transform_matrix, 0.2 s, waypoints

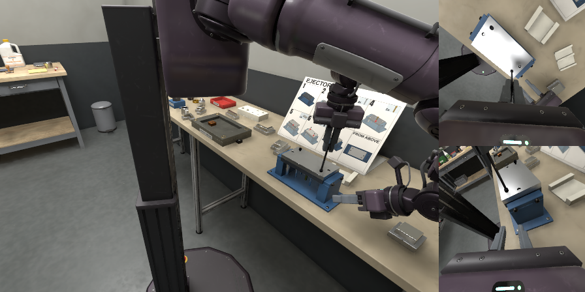R 407 -165 68, -40 72 -57, 92 28 -28, 26. L 386 -83 190, -1 -1 -100, 90 -44 0, 5. Base. Camera -7 -592 510, 13 86 -49, 99 -15 1
right matrix: 0.043 0.918 -0.395 0.407 0.634 0.281 0.721 -0.165 0.773 -0.281 -0.569 0.068; gripper: 0.026
left matrix: 0.439 0.898 -0.006 0.386 0.898 -0.439 -0.008 -0.083 -0.010 -0.002 -1.000 0.190; gripper: 0.005
base: 0.000 0.000 0.000

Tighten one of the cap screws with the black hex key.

right matrix: 0.043 0.917 -0.395 0.407 0.633 0.281 0.721 -0.166 0.773 -0.281 -0.569 0.068
left matrix: 0.790 0.614 0.001 0.385 0.614 -0.790 -0.005 -0.082 -0.002 0.005 -1.000 0.189; gripper: 0.004
